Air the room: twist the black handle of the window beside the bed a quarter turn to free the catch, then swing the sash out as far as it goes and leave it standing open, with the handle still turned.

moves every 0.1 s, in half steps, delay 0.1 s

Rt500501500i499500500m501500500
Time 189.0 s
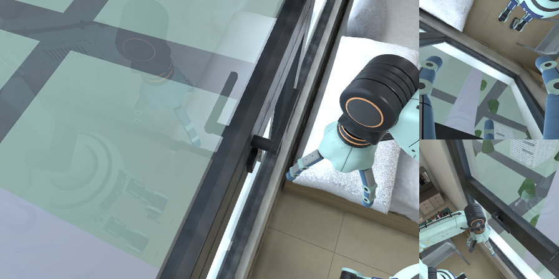C562 R543655314500600499461500408142t500418647i571541647m429541647e607611258

R500496500501502503500t500511500i491495500m509495500
R499492502503504507500t500507502i491495503m509495503
R498486503508508514500t500503499i497498499m503498499
R497478505511514521500t500501499i498499499m502499499
R497472508513516525500i500500498m500500498
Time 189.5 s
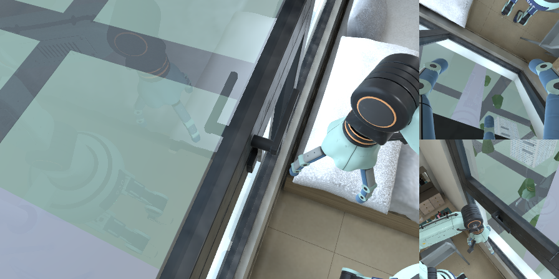C562 R543652314490599504455500411130t500426647i563536647m437536647e610611254

R496470510515518528500t500503500i499499499m501499499
R496470510513518532500t500508502i489493502m511493502
R497468508512518533500t500518502i476486502m524486502
R496468507512518533500t500499499i502501499m498501499
R495468508512518533500i510506498m490506498
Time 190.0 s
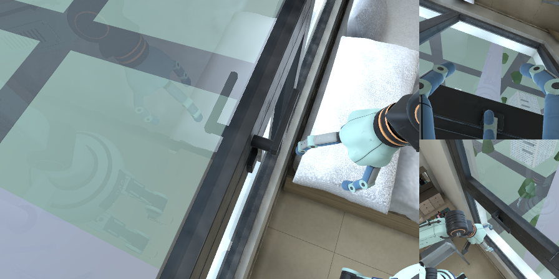C562 R541643317464591520441495419099t500439648i548528649m452528649e619610244

R495470508509516534500
R496470510509516534500
R496470510507516535500
R495468508507516535500
R495470508507514535500
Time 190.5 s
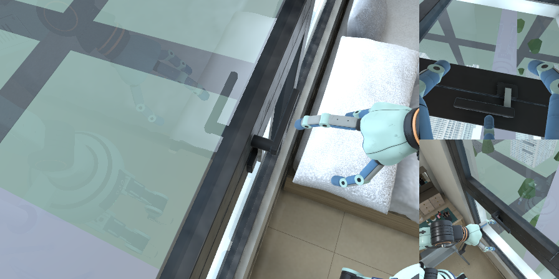C562 R539634320442574533433480428125t500429646i561535647m439535647e625612233

R496474507505512534500
R497480505505510526500
R499484506503506518500
R500492504501502510500
hold
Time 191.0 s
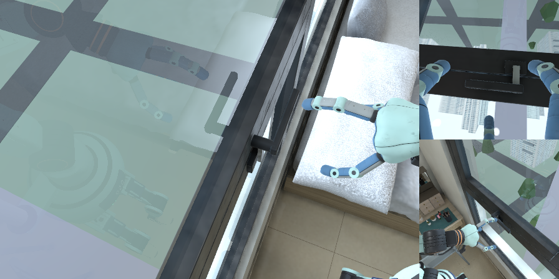C562 R538629322430559540434467433125t500429646i561535647m439535647e627614227

hold
R498500499502500501500t500502500i499499500m501499500
R489504503502500504500t500514500i489494500m511494500
R480506509503500507500t500513500
R469510516505500508500t500509500i490494500m510494500
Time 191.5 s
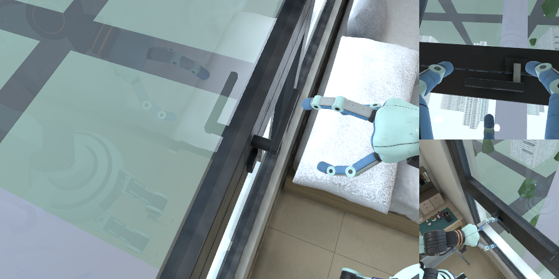C562 R535629323428557541435466432106t500440646i553531647m447531647e627614227

R462512519506500509500t500504500i490494500m511494500
R460514520505500510500t500503500i489494500m511494500
R460514520507500511500t500505500i489494500m510494500
R462514519505500510500t500507500i490494500m510494500
R466512517505502510500t500509500i490494500m510494500
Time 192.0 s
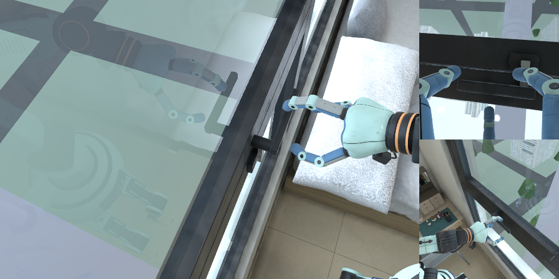C562 R525633328424548544438464430078t500448646i538522647m462522647e626612234

R474508512505502508500t500510500i490494500m510494500
R484504507502500504500t500512500i490494500m510494500
Rt500512500i496497500m504497500
Rt500512500i496497500m504497500
R500500500t500502500i498499500m502499500
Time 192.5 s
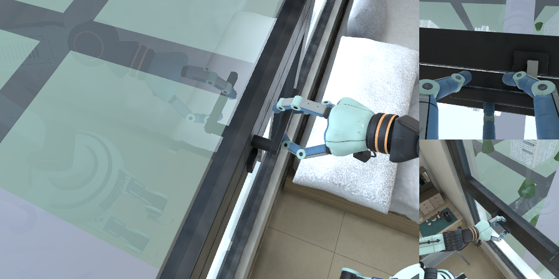C562 R521634330423544545438464430048t500466647i527515647m473515647e625612236

Rt500505499i489494497m511494497
Rt500505500i498499500m502499500
Rt500508498i492496497m508496497
R500500500502500501500t500513496i486492493m515491493
R501496498506496499500t500500501i503502501m497502501
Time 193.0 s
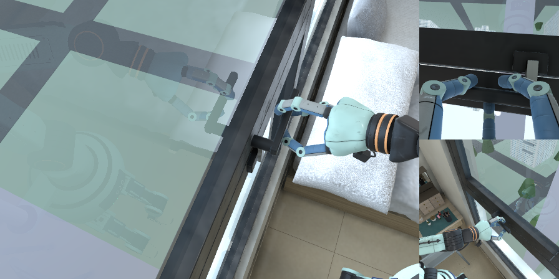C562 R520634331422544545439464430028t500475645i516509643m480511645e625612236

R503492499509494494500i509505504m495503502
R506484499514490492500t500495502i511507504m494504502
R504480498521486489500t500497501i505503501m497502501
R503478499523486486500i501501500m500501500
R504478498525484487500m501500499
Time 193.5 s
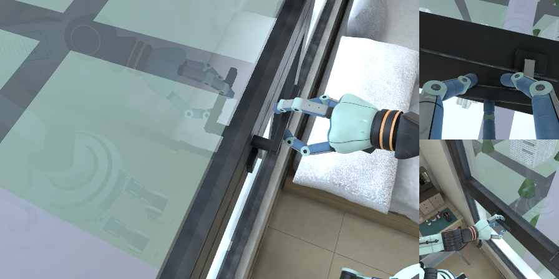C562 R521630330422544544444480420042t500471647i525514646m475515647e625612236

R502478497525484487500
R501478494525484487500m500499500
R501476491525484487500
R499478490526482485500t500501499
R500478488527482486500
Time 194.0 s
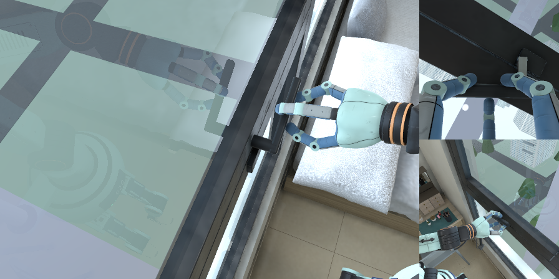C562 R521624328420544542456506410042t500470647i525514646m475514647e625612235

R499478487528482485500
R498480485527482486500t500502500
R498480485526482488500
R497480482521486489500
R494480480517488492500t500502499
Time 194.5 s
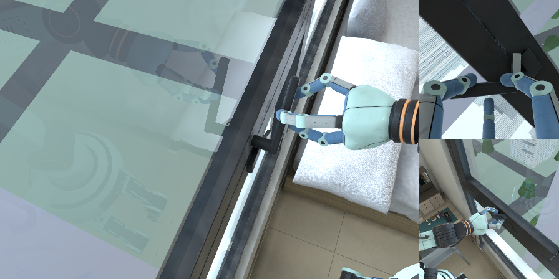C562 R521619324419544539473532409041t500471647i525514646m475514647e626612235

R491480476514488492500t500503499
R491482476513490494500
R491484473512490496500
R491486473512490496500
R491488473514488492500t500503499
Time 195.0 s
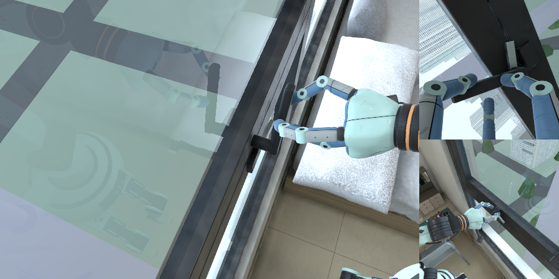C562 R519614318418543537484544412041t500471647i525514646m475514647e628612235

R493492474517488492500
R493496477516490493500
R494498480513490494500t500503499
R493498484509494496500
R495498490t500504499
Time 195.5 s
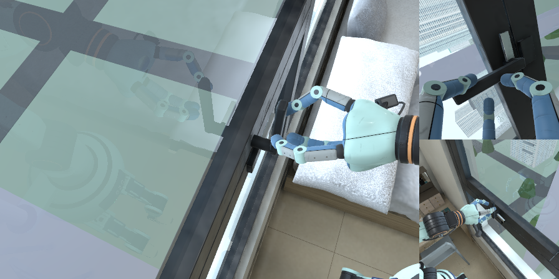C562 R517613313417544535494556417041t500472647i525514646m475514647e631612235

R490502496
R481504504501500503500
R462508512501500506500
R446510518501500506500
R429514527503498507500
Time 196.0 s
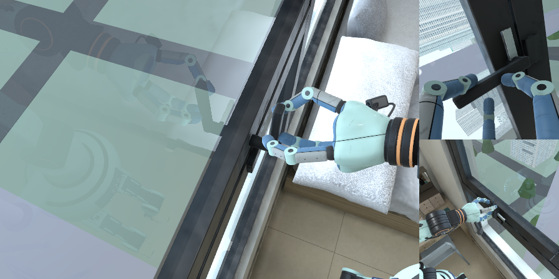C562 R512613314416541536492557418041t500472647i526515646m475514647e629611239

R416516533505498508500i498499501
R413514533504498509500i500500501m502500499
R417510531504500509500t500505499i496497500m506497498
R419508532505500510500t500508497i492495498m510495496
R416508533504498512500t500508497i490494498m509495497
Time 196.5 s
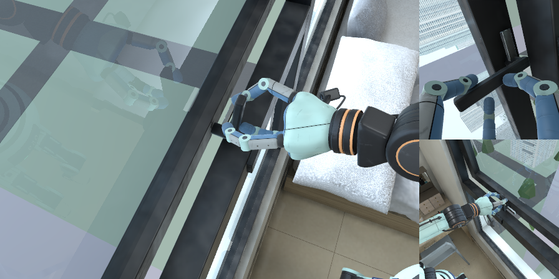C562 R496615321414535538489559420038t500473646i527517645m481511645e618610249

R413506533504498512500i491493498m505497498
R413502533505498510500i492493499
R417498531505498510500t500503499i495495501m498501501
R418496529504500512500
R421496528504500512500
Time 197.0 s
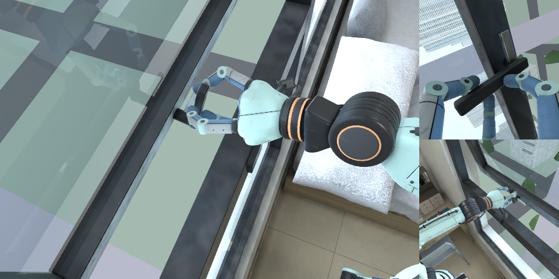C562 R480614328412529538485560421034t500476645i527518644m484509644e605612258

R426496527505498510500
R432496526505498510500
R436496524505500510500
R441498522504500509500
R448498519504498509500
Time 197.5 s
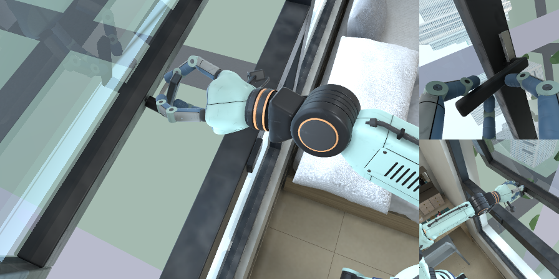C562 R470612332411525539483561422035t500476645i528519644m484510644e596614264

R454500516
R461500513
R462502512
hold
hold
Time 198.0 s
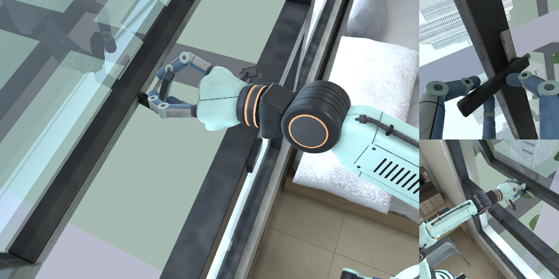C562 R468611333411524539483561422036t500477645i530520644m484510644e594615265

R470504510t500499500i492493501m498501501
R477504507t500492501i498496502m491505502
R490504501t500485502i504500503m484509503
R505504496t500484502i506501503m483510502
R530502486t500490501i506502502
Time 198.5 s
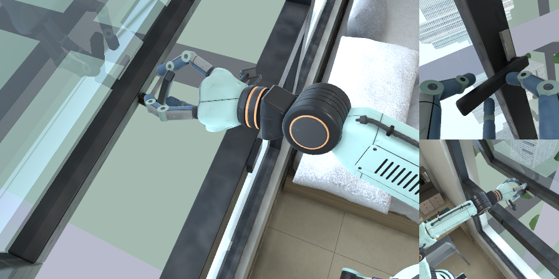C562 R468612333410522538482561423057t500463647i533519646m470517647e597614263

R559498473500500500500m494503500
R581494465498500496500i501501500
R584496463495500490500
R584498463494500487500
R582500466495500485500
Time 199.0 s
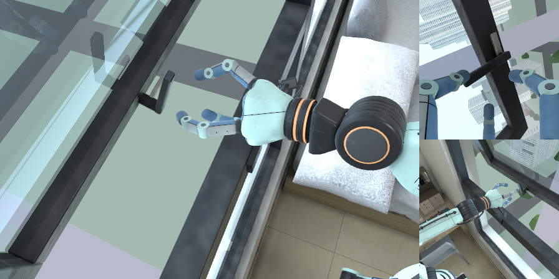C562 R488611324411527538485560421067t500459647i536521647m464520647e614610252

R576500469496500488500
R561498474496500491500
R541500483
R524500491
R510500495
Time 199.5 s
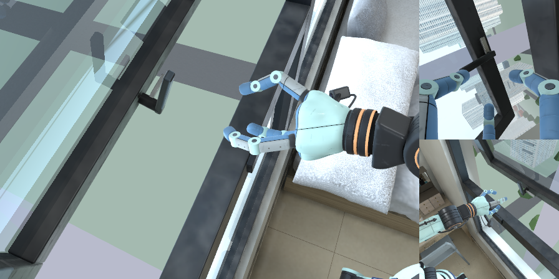C562 R503611318413533537489559420067t500459647i536521647m464520647e624611244

hold
hold
hold
hold
hold
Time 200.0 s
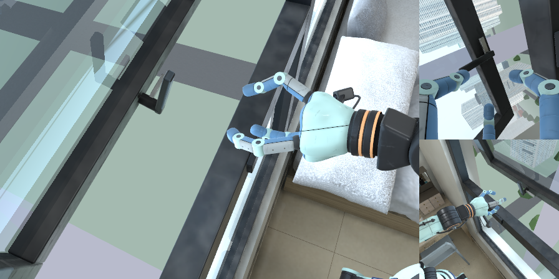C562 R503611317413534537489559420067t500459647i536521647m464520647e624611243

hold
hold
hold
hold
hold
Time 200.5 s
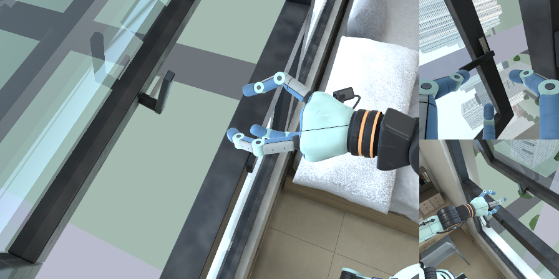C562 R503611318413534537489559420067t500459647i536521647m464520647e624611243

done
